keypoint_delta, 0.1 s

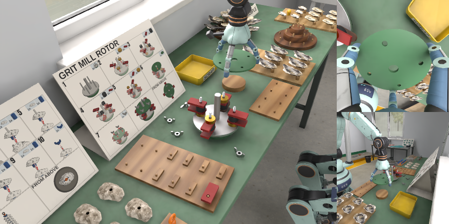R 202 580 945, 0 100 0, 46 0 89, 142, tips 0 -79 147, 70 40 145, -71 40 145. Base. Camera 1441, -4 65 76, 100 6 0

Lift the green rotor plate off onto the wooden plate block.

R507540518498500516502500485t500538505i451471501m547470504 B500500500
